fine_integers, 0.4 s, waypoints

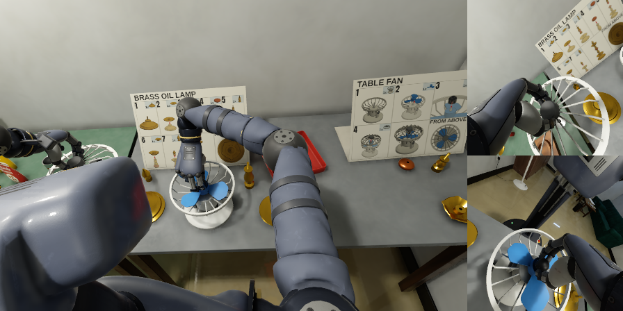R 475 34 161, 0 -1 -100, -100 1 0, 20, tips 16 29 124, 24 64 125, 6 64 125, -10 43 56, -22 42 51. L 451 369 287, 0 0 -100, -100 0 0, 32, tips 16 -21 124, 25 -68 126, 7 -68 125, -10 -43 56, -22 -42 51. Camera 28 -159 820, 64 12 -76, 8 -99 -8
47548,3355,16127,22062,-22276,13,1997,1639,2922,12417,2414,6400,12491,595,6438,12459,-979,4264,5584,-2204,4188,5081,45095,36941,28732,22209,-22158,35,3199,1587,-2100,12449,2455,-6828,12556,689,-6770,12534,-992,-4257,5583,-2189,-4201,5085

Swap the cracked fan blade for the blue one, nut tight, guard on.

47467,3463,16171,23000,-21388,1,2786,1613,2516,12441,2418,6863,12519,593,6968,12470,-994,4209,5639,-2156,4147,5112,44964,37034,28805,22213,-22155,49,1805,2004,-5696,11244,2145,-4873,11941,562,-5151,11902,-1009,-4207,5634,-2154,-4201,5083
